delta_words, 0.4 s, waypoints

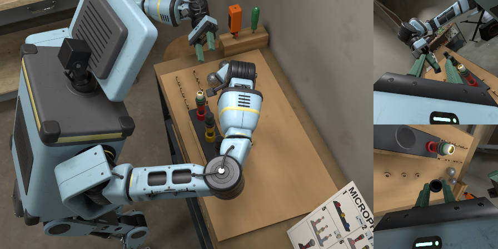R 65 1084 864, -15 89 44, -63 -42 65, 30. L 0 1015 967, 9 1 -100, -61 79 -5, 49. Base. Camera 1291, -5 83 56, 100 6 0

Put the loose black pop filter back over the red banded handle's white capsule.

R left 21 up 34 tipaway 20 ccw 12 tipright 9 close 30 L down 1 B500500500
